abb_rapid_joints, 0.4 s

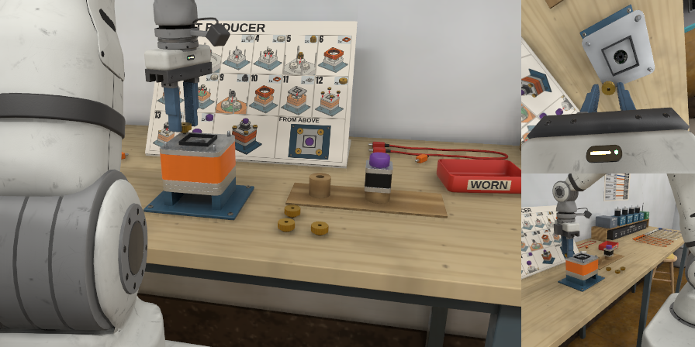R joints -11 18 106 0 56 -60, 539 88 123, 0 0 -100, -95 33 0, 32. Torso joints 405. Base. Camera -222 -220 334, 91 21 -35, 22 -97 -1
MoveAbsJ [-10.5,18.1,106.1,-0.2,55.8,-60.4], vmax, fine, tool0;
g_MoveTo 31.6;
Set_torso [405.0];
Set_base [0.0,0.0,0.0];

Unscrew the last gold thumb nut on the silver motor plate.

MoveAbsJ [-10.4,18.2,106.1,0.0,55.9,-10.8], vmax, fine, tool0;
